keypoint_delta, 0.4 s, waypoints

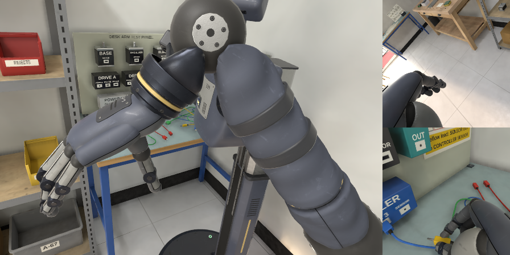R -33 579 1426, -53 77 36, 57 0 82, 0, tips 16 37 124, 16 57 126, 7 45 62, -10 43 56, -22 42 50. L -86 225 248, 0 100 0, 97 0 22, 96, tips 15 12 123, 21 -106 124, 4 -106 125, -13 -107 122, -28 -104 102. Base. Camera 666, 4 46 89, 100 -9 0

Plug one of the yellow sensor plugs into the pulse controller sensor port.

R459502529530502534539502526t506539478i509462476m500500500r500500500l501499501 L500500500
